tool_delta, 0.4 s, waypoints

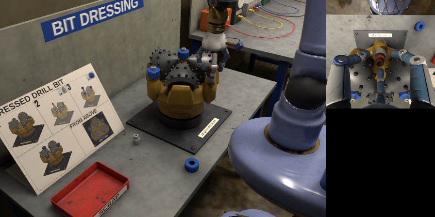R 179 484 957, 0 100 0, -90 0 -43, 56, tips 0 -36 146, 31 18 146, -31 18 146. Base. Camera 758, 0 56 83, 100 0 0

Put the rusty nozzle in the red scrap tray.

R498499500500500499488t500505500i495497500m507497500 B500500500
